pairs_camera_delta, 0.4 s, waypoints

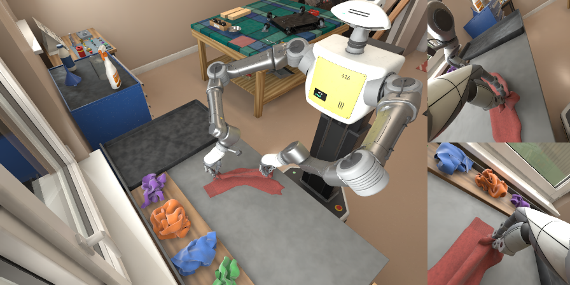R 3 154 1243, 8 69 72, -89 37 -26, 0, tips 17 42 134, 25 55 136, 4 51 135, -11 51 132. L 270 141 1225, 8 69 72, 89 27 -36, 0, tips 18 -47 134, 28 -60 134, 3 -51 134, -11 -52 131. Base. Camera 1061, -7 -69 -72

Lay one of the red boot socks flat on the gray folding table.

R: position x=+2 y=+33 z=-3 rotation rx=-0.1 ry=-0.1 rz=+0.1 thumb thumb_x=+5 thumb_y=+37 thumb_z=-20 index index_x=-6 index_y=-22 index_z=-11 middle middle_x=+1 middle_y=-10 middle_z=-6 ring ring_x=+0 ring_y=+1 ring_z=+0 | L: position x=+1 y=+34 z=-2 thumb thumb_x=+5 thumb_y=-35 thumb_z=-20 index index_x=-6 index_y=+18 index_z=-8 middle middle_x=+2 middle_y=+8 middle_z=-5 ring ring_x=+0 ring_y=-1 ring_z=+0 | base forward=+0 left=+0 turn_left=+0.0
